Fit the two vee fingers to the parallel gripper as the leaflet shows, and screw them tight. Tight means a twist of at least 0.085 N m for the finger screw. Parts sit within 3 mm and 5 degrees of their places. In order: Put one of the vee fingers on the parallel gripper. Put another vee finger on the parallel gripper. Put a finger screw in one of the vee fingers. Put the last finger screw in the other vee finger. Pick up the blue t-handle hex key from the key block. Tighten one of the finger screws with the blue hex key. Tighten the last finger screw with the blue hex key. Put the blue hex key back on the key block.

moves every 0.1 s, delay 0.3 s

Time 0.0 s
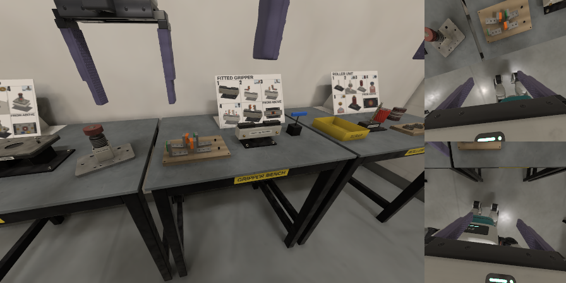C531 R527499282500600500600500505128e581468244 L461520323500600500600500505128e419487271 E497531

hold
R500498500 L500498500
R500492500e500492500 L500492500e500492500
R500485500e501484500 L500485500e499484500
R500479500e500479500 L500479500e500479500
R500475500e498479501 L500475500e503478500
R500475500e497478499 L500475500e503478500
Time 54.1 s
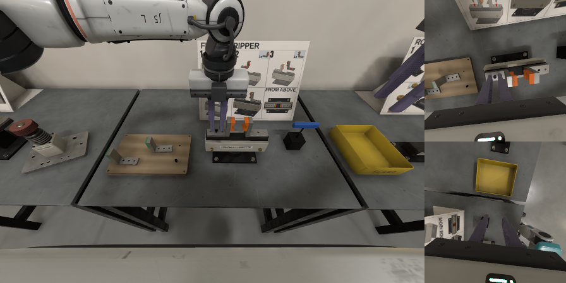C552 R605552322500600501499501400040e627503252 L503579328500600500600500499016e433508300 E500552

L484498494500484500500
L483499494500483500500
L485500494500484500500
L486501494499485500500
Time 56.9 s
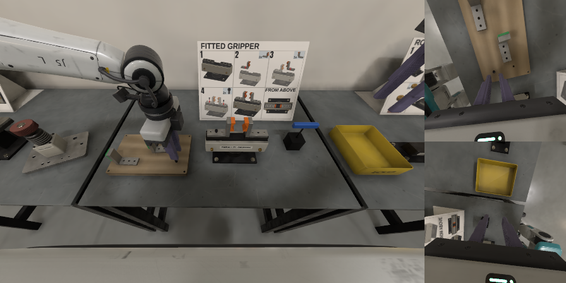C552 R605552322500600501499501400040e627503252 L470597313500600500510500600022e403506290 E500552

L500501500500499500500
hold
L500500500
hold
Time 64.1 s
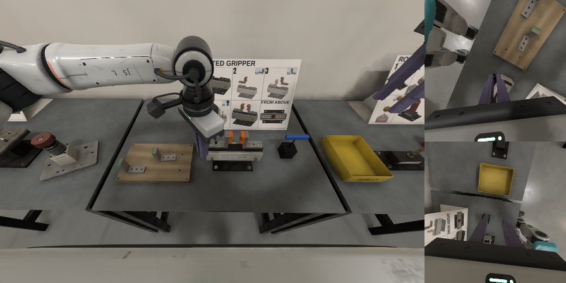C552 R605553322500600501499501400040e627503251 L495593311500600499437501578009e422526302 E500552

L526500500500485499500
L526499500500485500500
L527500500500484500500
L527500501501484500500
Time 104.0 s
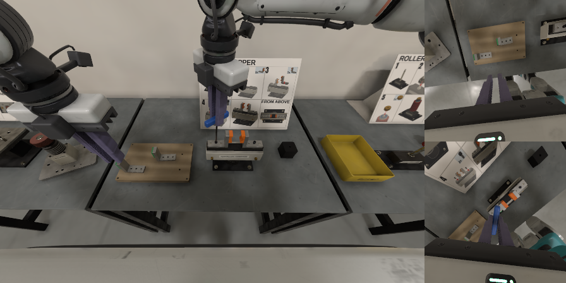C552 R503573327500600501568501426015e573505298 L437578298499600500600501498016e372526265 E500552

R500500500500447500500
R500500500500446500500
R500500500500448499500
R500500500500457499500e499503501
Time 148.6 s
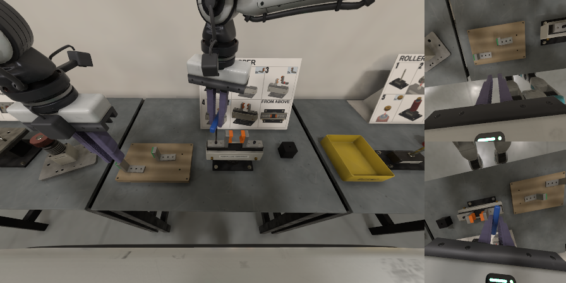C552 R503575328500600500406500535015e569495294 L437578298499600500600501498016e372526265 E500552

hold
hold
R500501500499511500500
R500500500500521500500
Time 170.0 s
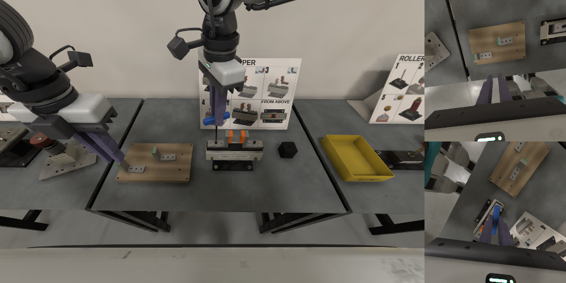C552 R504572327500600500459500591015e567489290 L437578298499600500600501498016e372526265 E500552

R503496487500464500500
R504496488500461500500
R506498491500460499500
R508499495500460500500
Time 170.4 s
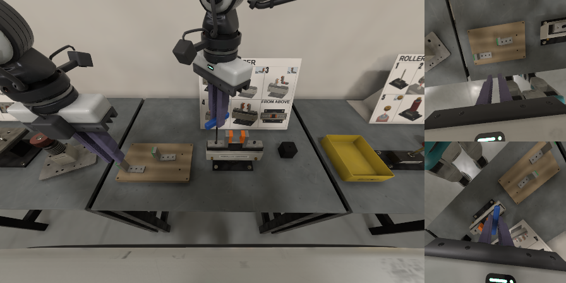C552 R504571324500600500431500573015e570489290 L437578298499600500600501498016e372526265 E500552

R510499497499460500500e513506501
R511499497499460500500
R513499497500460500500
R514499497500459500500
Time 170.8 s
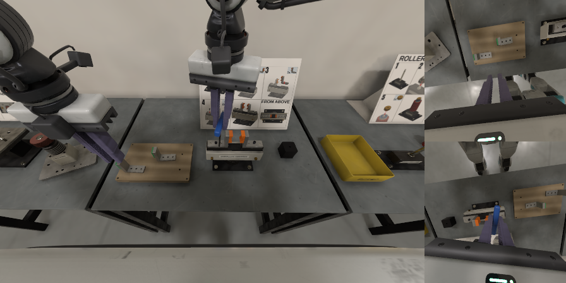C552 R507570320500600500401500514015e577493291 L437578298499600500600501498016e372526265 E500552

R515499497500459500500
R515499497500460500500
R515500497500460499500
R515500497500459499500
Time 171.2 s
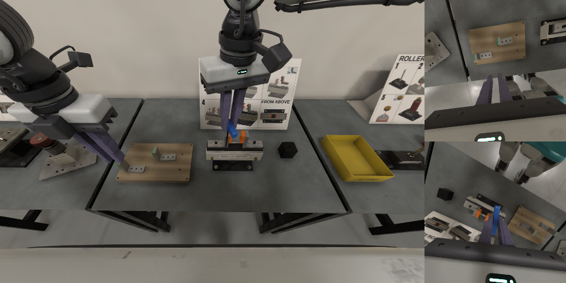C552 R512569319500600500411500454015e584497292 L437578298499600500600501498016e372526265 E500552

R515501498500459500500e515508497
R514500498500460500500
R515500499500460500500
R516500500499459499500
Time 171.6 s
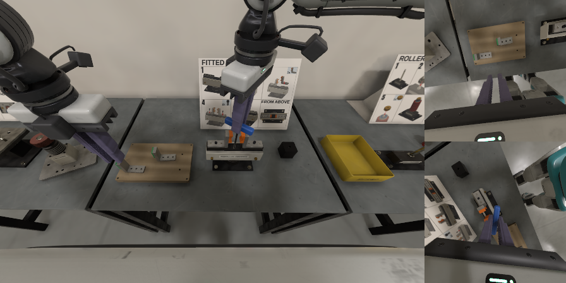C552 R519569317500600501454501411015e591502291 L437578298500600500600500498016e372527265 E500552

R516500501499459499500
R515500502500459500500e513508496
R515501502500460500500
R514501503500460500500
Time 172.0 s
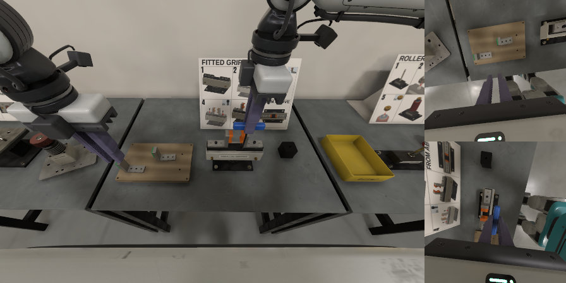C552 R525569317500600500506500400015e595505290 L437578298499600500600501498016e372526265 E500552

R513501504500459499500
R511501505500459499500e507506498
R508500506500460500500
R507500507500460500500
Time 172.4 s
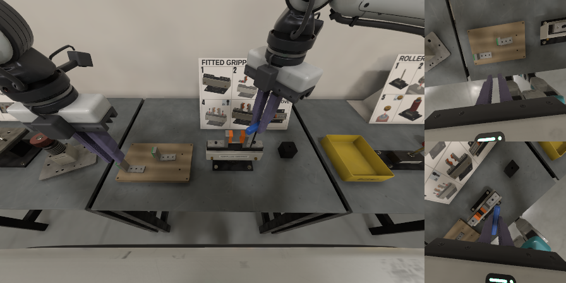C552 R531569318500600500562501422015e601509289 L437578298499600500600501498016e372526265 E500552

R505502509500459500500
R504503511500459499500
R503503512500462499500e498504503
R502503513501466500500
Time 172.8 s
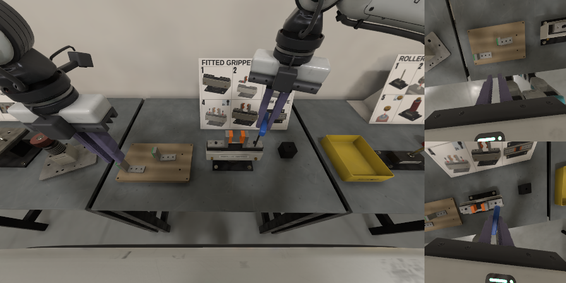C552 R535570320500600500596500472015e603513289 L437578298499600500600501498016e372526265 E500552

R502503511501474500500
R502502507500482500500
R501500504500491500500
hold
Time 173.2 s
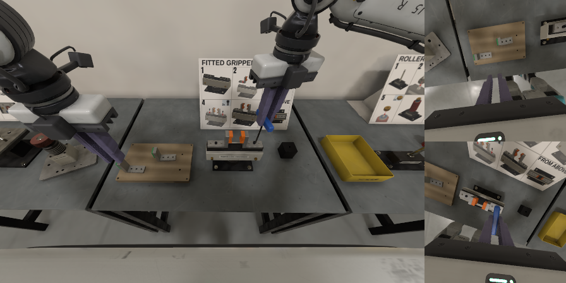C552 R537571325500600500596500528015e602516290 L437578298499600500600501498016e372527265 E500552

hold
hold
hold
hold
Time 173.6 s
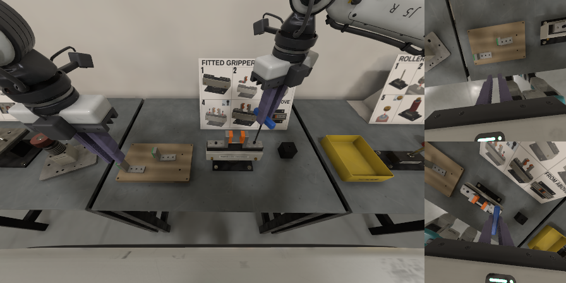C552 R537572327500600500590500544015e602517290 L437578298499600500600501498016e372527265 E500552

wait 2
R500501499
R499502499
R499502499
R499503499
R500503500
R500504500
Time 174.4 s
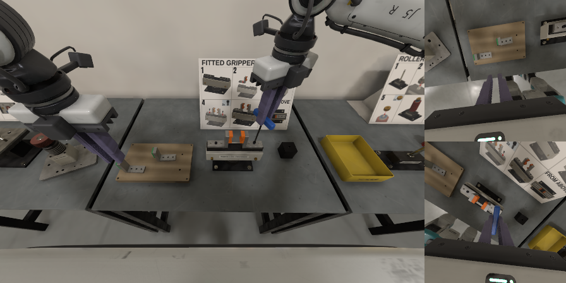C552 R537572327500600500590500544015e602517290 L437578298499600500600501498016e372527265 E500552

R500504500
R500504500
hold
hold
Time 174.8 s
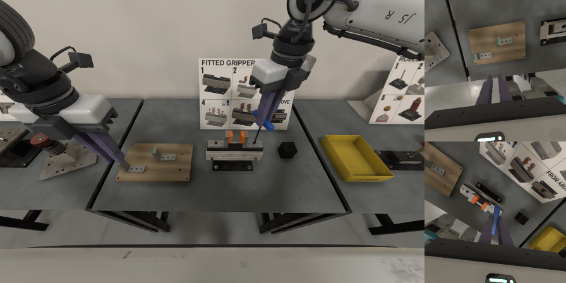C552 R537574327500600500590500544015e602518291 L437578298499600500600501498016e372527265 E500552

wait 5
R500502500500510500500
R500502500500521500500
R500502500500533501500
R500502500500543501500e501494498
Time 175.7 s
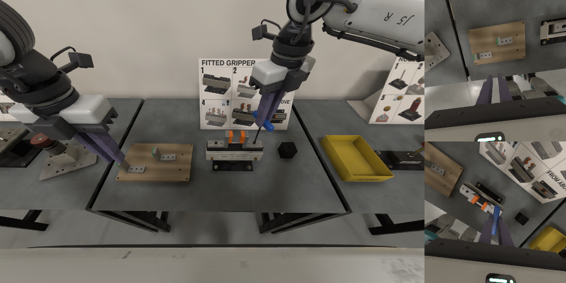C552 R537574327500600500591500542015e602518291 L437578298499600500600501498016e372527265 E500552

R500502500500548500500
R500502500500548500500
R500502500500548500500
R500502500500548501500
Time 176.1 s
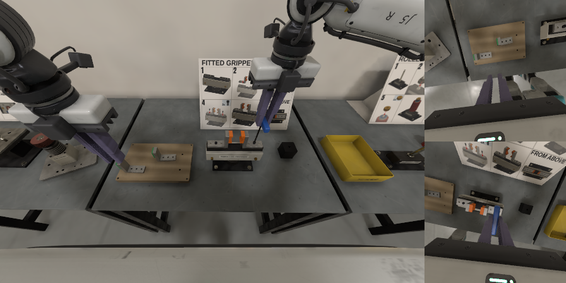C552 R537574327500600501599500490015e602516290 L437578298499600500600501498016e372527265 E500552

R500502500500548501500e500494497
R500502500499549501500
R500502500499549500500
R500502499500548500500
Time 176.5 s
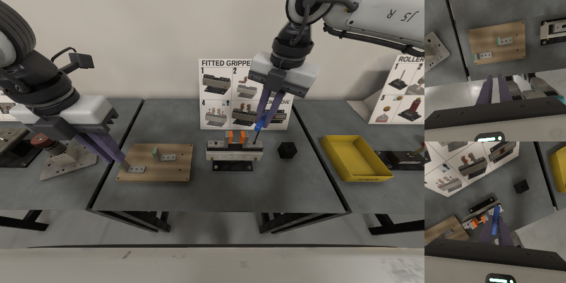C552 R537575327500600501574501433015e602515290 L437578298499600500600501498016e372527265 E500552

R500502499500548500500e500493498
R500502500500548500500
R500502500499548500500
R500502500499548501500
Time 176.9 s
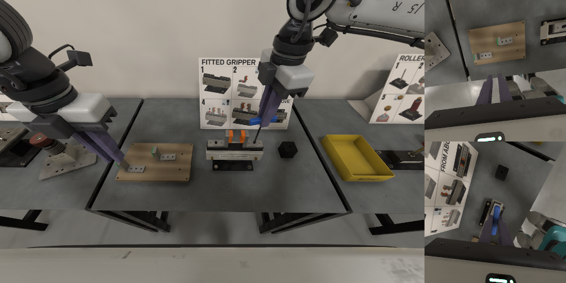C552 R537574327500600501511501401015e602512289 L437577298499600500600501498016e372526265 E500552

R500502500500548501500e499492498
R500502499500548500500
R500502499500548500500
R500502500499548500500
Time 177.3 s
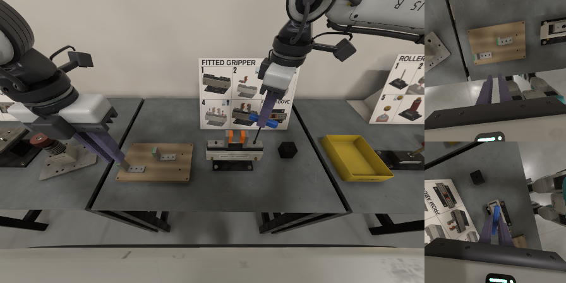C552 R537574327500600501443501418015e602509288 L437578298499600500600501498016e372526265 E500552

R500502500499548500500
R500502499499548500500e497491497
R500502499500548500500
R500502499500548500500
